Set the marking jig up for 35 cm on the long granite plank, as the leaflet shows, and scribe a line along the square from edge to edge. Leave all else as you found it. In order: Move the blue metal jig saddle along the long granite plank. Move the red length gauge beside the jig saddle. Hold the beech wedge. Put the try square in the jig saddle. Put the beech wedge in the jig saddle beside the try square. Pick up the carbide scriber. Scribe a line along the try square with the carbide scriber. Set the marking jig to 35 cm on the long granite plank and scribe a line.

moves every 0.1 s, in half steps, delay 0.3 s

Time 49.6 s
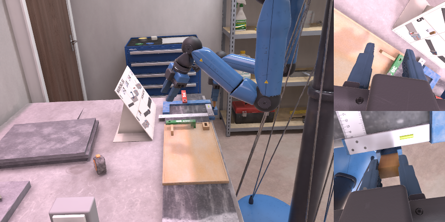C524 R558652618488599500500500600029e634597576 L494607521456588519462462585044e583597482

R498518496
R498518498
R500520500
R502520500
R504520500
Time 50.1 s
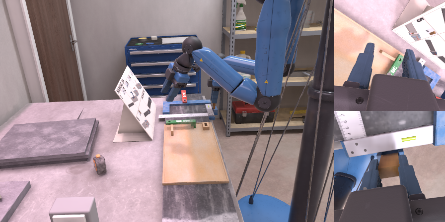C524 R558656618489599500500500600029e633597577 L494607521456588519462462585044e583597482

R504520498
R504518498
R504518500
R504522500
R504526500
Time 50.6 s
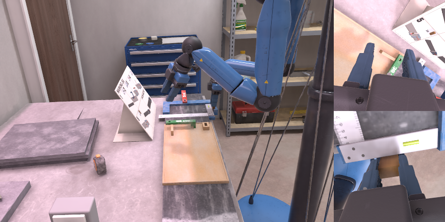C524 R557660618488599500500500600029e633597577 L495607521456588519462462584044e583597482

R502528500
R502528500
hold
hold
R500518500
